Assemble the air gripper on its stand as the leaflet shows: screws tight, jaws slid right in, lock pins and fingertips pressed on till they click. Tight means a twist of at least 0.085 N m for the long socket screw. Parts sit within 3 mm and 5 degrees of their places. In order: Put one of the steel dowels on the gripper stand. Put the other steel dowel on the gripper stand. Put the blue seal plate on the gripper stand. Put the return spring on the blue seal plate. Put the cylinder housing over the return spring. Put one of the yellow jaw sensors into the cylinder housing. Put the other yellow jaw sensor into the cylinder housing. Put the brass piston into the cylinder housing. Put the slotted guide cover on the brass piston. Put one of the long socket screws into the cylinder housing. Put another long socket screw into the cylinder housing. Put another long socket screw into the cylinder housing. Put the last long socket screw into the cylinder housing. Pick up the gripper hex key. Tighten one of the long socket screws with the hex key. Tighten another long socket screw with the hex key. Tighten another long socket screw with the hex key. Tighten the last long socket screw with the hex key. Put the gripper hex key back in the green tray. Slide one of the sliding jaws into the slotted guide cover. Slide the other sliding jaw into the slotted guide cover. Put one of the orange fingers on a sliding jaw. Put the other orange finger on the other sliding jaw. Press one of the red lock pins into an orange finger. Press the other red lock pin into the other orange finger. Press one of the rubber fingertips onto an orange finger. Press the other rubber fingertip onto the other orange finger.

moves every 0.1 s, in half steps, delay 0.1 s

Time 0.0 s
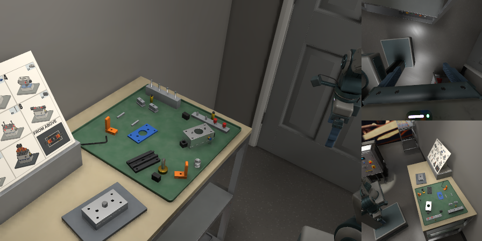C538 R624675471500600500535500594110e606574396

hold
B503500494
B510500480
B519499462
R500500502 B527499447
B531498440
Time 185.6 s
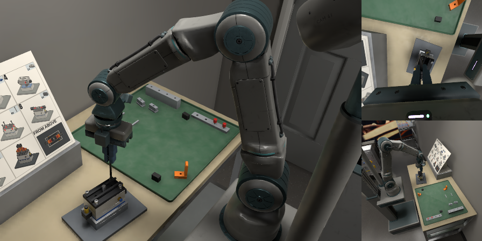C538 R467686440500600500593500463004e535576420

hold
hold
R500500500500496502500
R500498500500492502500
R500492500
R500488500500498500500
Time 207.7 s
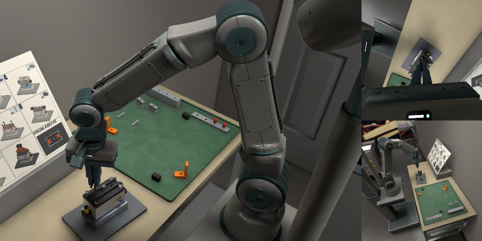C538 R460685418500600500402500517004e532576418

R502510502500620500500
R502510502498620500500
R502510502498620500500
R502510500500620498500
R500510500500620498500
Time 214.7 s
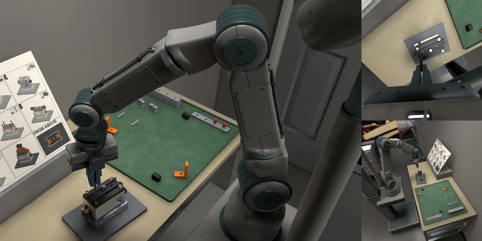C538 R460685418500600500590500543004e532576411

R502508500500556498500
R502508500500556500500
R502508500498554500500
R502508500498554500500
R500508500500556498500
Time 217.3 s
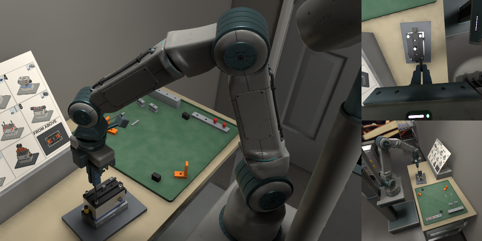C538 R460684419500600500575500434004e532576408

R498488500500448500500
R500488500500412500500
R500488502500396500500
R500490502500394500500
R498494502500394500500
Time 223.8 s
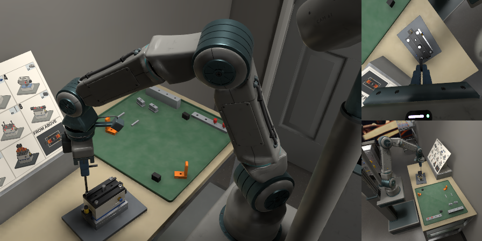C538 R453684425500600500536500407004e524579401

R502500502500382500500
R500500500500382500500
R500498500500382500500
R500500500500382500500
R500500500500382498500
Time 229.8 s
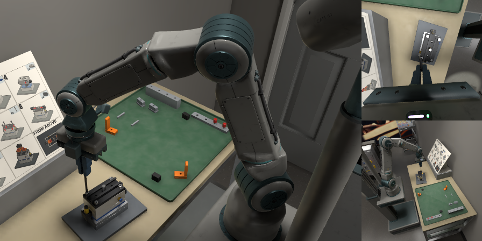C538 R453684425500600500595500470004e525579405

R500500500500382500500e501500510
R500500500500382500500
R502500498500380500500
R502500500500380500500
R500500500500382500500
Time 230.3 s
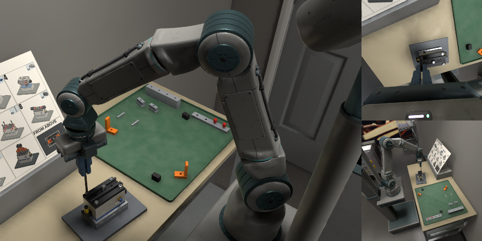C538 R453684425500600500568500573004e526578409

R498500500500382500500
R500500500500382500500
R500500500500382500500
R500500500500382500500
R500500500500382500500
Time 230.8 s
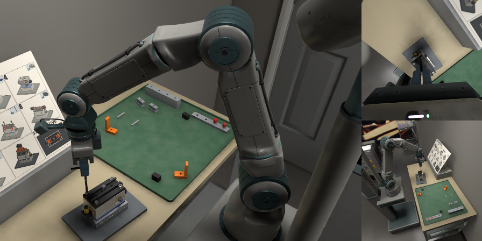C538 R452684425500600500464500593004e526578414

R500500500500380500500
R500498500500380500500
R500498500500382500500
R500500500500382500500
R500500500500382502500e501500508
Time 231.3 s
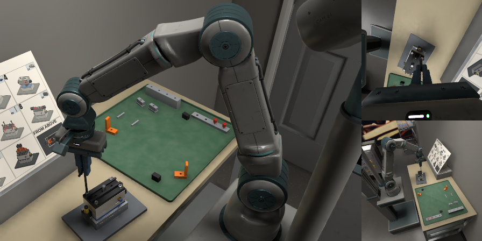C538 R453684425500600500400500509004e527578418

R500500502500382502500
R502500500500390500500
R502500500500430500500
R500500500
R500500500500496500500
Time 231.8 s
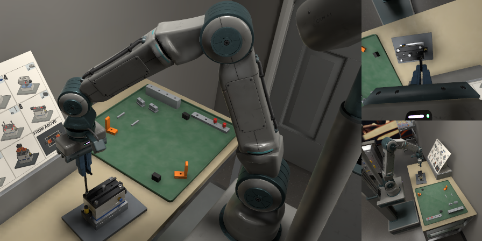C538 R453684425500600500429500429004e527578421

hold
R500500500500502500500
R500504500500512500500
R502506500500526500500
R502508500500554500500
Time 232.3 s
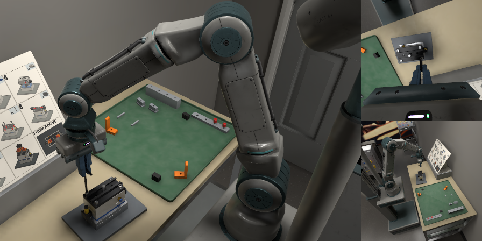C538 R453684425500600500425500434004e527578421

R500506500500580500500
R500506500500598500500
R500504500500612498500
R500502500500618500500
R500502500500618500500
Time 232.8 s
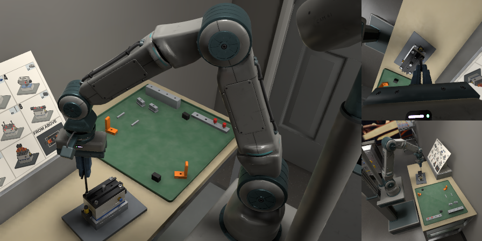C538 R453686425500600500401500513004e526578419

R500502502500618500500
R500502502500618500500
R500502502500620500500
R500502502500620500500e496502478
R500502502500618500500
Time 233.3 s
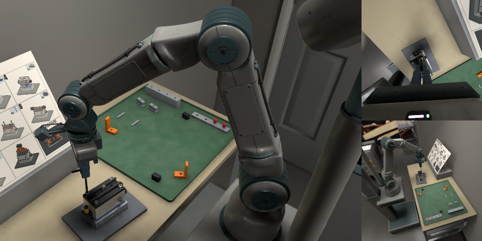C538 R453686425500600500469500595004e526578415

R500502500500618500500
R500502500500618500500
R500502500500618500500
R500502500500618500500
R500502500500620500500
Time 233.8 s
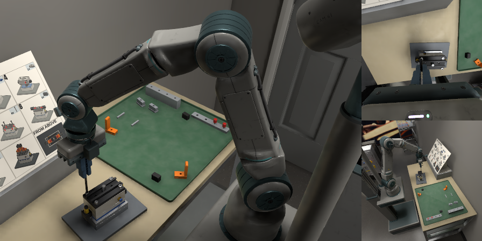C538 R453686425500600500572500569004e525579410

R500502500500620500500
R500502500500618500500
R500502500500618500500
R500502500500618500500e494504474
R500502500500618500500
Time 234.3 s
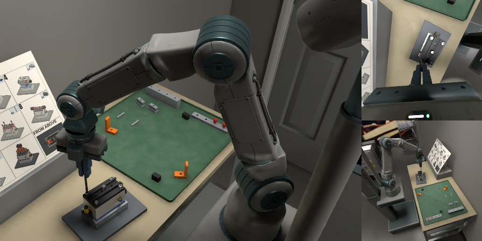C538 R453686426500600500594500465004e524579405

R500502500500618500500
R500502500500618500500
R500502500500612500500
R500496500500570500500
R500492500500516500500
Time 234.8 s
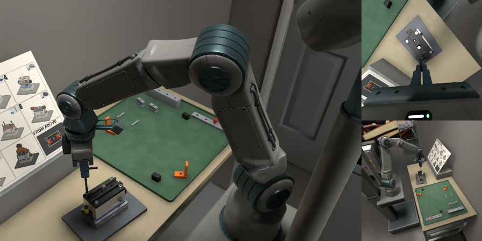C538 R453686426500600500516500401004e522581398

R500490500500454500500
R500492500500406500500
R500496500500386500500
R500498500500382500500
R500500500500382500500
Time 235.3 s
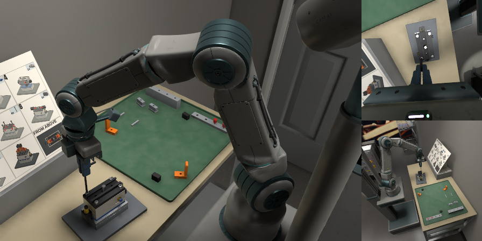C538 R453684425500600500573500432004e524580402

R500500502498382500500
R500500500498382500500
R500498500500382500500e505498512
R500498500500382500500
R500500498500380500500
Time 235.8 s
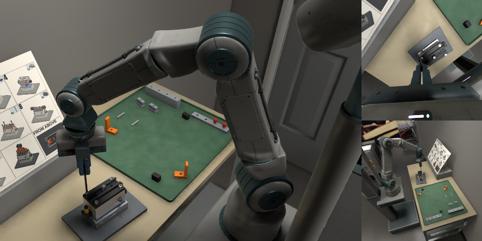C538 R452684425500600500593500536004e525579407

R500500502500382500500
R502500500500382500500
R500500500500382500500
R500500500500382500500
R500500500500380500500
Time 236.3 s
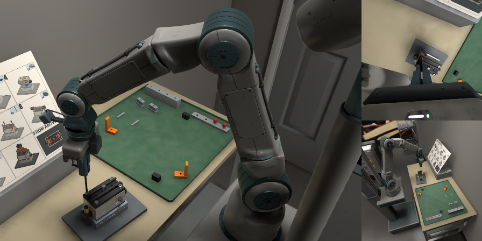C538 R452684425500600500508500600004e526578412

R500498500500380500500
R500498500500382500500
R500500500500382500500
R502500500500382500500e501500508
R502500500500382500500
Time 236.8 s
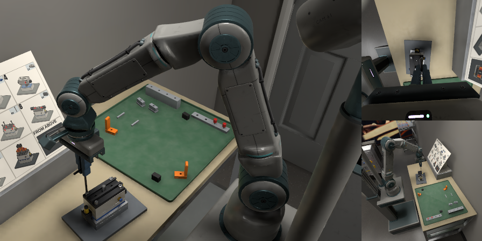C538 R452684425500600500414500551004e527578416

R500500500500382500500
R500500502500380500500
R500500502500380500500
R500500500500390500500
R500500500500432500500
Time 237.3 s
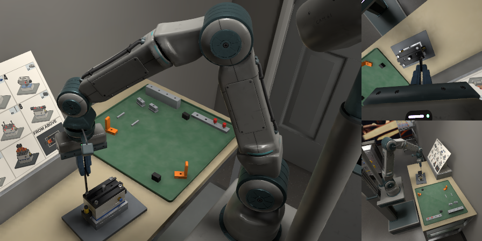C538 R453684425500600500417500445004e527578420

R500500500500476500500
hold
hold
R502504500500512500500
R502508498500528502500
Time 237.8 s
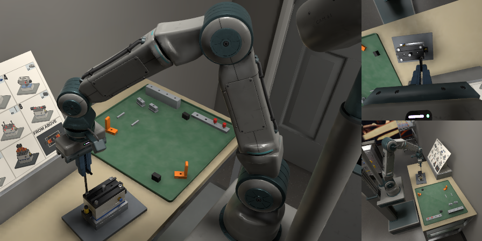C538 R453684425500600500429500430004e527578421

R502510498500552502500
R500508500500578500500
R500508500498600500500
R498504500498612500500
R500504500500618500500
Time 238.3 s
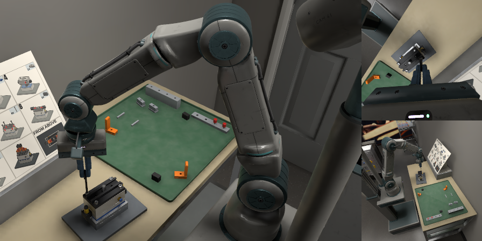C538 R453686425499600500400499491004e526578419

R500502500500620498500e494500477
R500502500500620500500
R500502500500618500500
R500502502500618500500
R500502502498618500500
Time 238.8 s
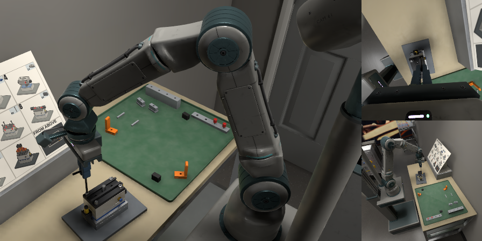C538 R453686425500600500448499586004e526578414

R500502500500618500500
R500502500500618500500
R500502502500620500500
R500502502500620500500
R500502500500618500500
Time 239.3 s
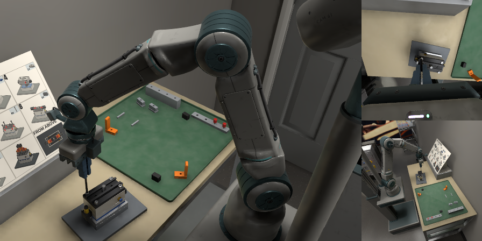C538 R453686425500600500555500584004e525579410

R500502500500618500500e494504475
R500502500500618500500
R500502500500618500500
R500502500500620500500
R500502500500620500500
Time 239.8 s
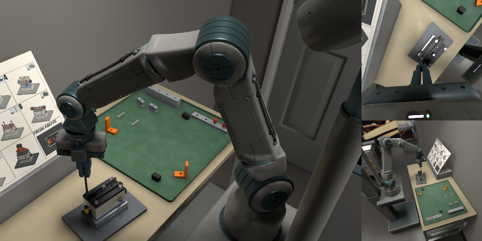C538 R453686426500600500599500487004e524579405

R500502500500618500500
R502502500500618500500
R502502500500618500500e492508467
R502502500500610500500
R500498498500570500500
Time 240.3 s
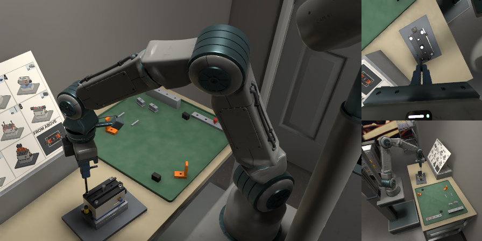C538 R453686426500600500532500405004e522581398

R500492498500516500500
R500488500500454500500
R500490500500406500500
R500496502500386500500
R500500502500382500500
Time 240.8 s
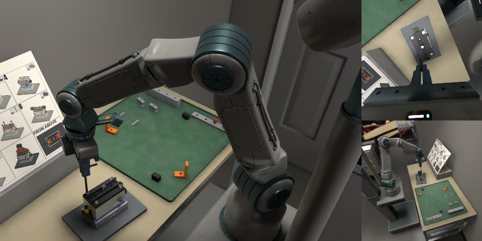C538 R453684425500600500556500417004e524580398

R500500500500382500500
R500498500500382500500
R500500500500382500500
R500500502500382500500
R502500500500382498500
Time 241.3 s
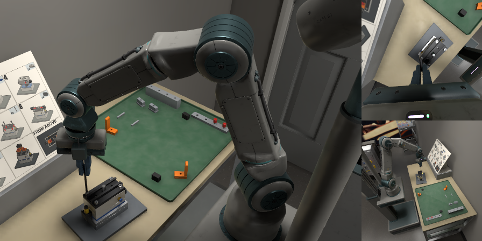C538 R453684426500600500599500514004e525579405

R500498500500382498500
R500500500500382500500
R500500500500382500500
R502500500500380500500e501500510
R500500500500380500500
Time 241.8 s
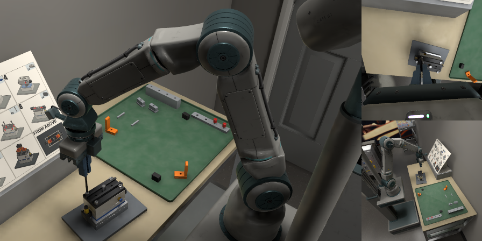C538 R453684426500600500530500595004e526578410

R500500500500382500500
R500500502500382500500
R500500500500382500500
R500500500500382500500
R500498498500382500500
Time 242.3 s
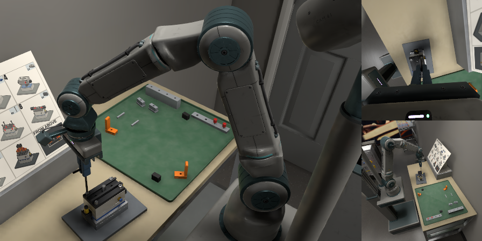C538 R453684425500600500427500569004e526578414

R500498500500380500500
R500500500500380500500
R502502500500382500500
R502500500500382500500
R500498500500390500500e502500506
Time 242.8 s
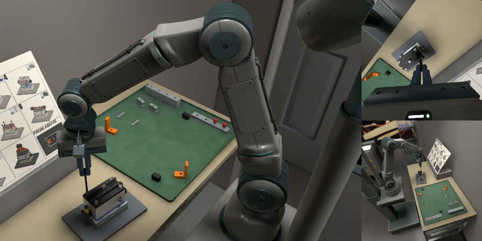C538 R453684425500600500407500464004e527578419

R500500500500432500500
R500500500500476500500
hold
hold
R500504500500512500500
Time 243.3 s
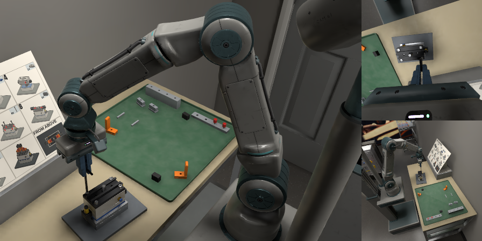C538 R453684425500600500430500429004e527578419

R500510500500526500500
R500510500500552500500
R500508500500580500500
R500506500500600500500
R500506500500612500500
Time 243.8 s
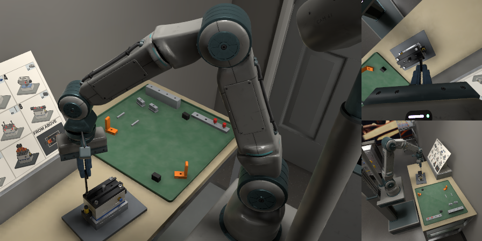C538 R453686425500600500405500470004e526579418

R500504500500616500500
R500504500500618500500
R500504500500618500500
R498504500500618500500
R500504500500618500500
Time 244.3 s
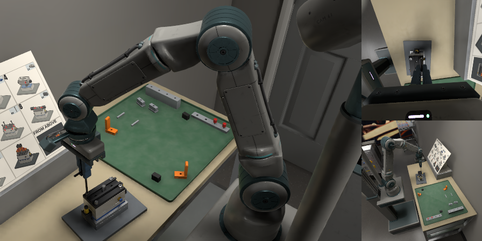C538 R453686425500600500430500572004e526578415

R500504500500618500500e494502477
R500504500500618500500
R500502502500618500500
R500502502498618500500
R502502502500614500500
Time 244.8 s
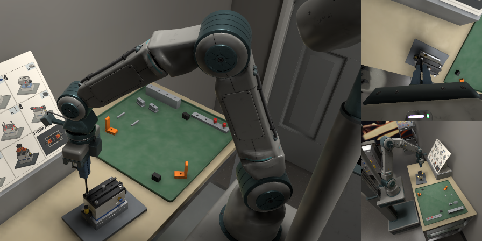C538 R453686425500600500534500594004e525579410

R502502500500592500500
R502502500500568500500
R502502500500558498500
R502502500500556498500
R502502500500554498500
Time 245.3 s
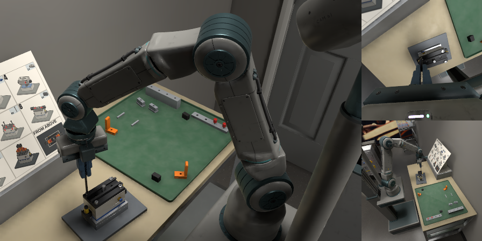C538 R453686426500600500589500546004e524579407

R502502502500554500500
R502502500500554500500
R500502500500554498500e493504483
R500502500500554498500
R500502500500556498500
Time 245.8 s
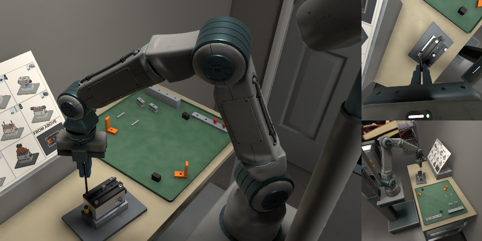C538 R453686426500600500600500496004e524579404

R502502500500556500500
R502502500500554500500
R502502500500554500500
R500502502500554500500
R500500500500484500500
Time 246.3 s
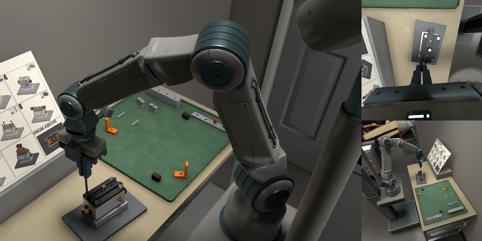C538 R453686426500600500585500447004e523580401

hold
hold
hold
hold
R500500500500528500500
R500502500500552500500
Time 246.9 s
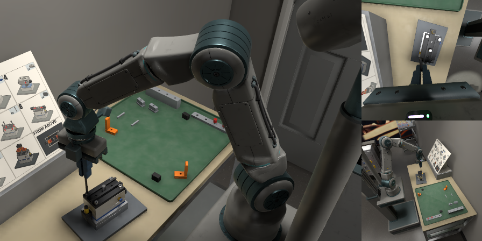C538 R453686426500600500590500457004e523580402

R500502500500538500500
R500502500500514500500
hold
hold
R500500500500496500500
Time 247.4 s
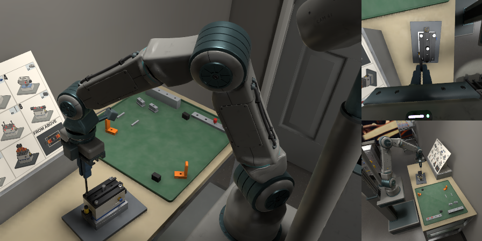C538 R453686426500600500577500436004e523580400

R500498500500492500500
R500492500
R500488500
R500484500500494500500
R500482502500482500500
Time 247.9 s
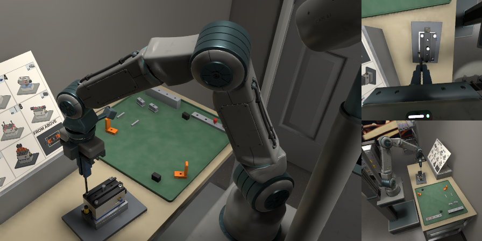C538 R453685426500600500579500439004e523580401

R500486502500446500500
R500486500500408500500
R504488500500392500500
R506490500500390500500
R510494503500390500500
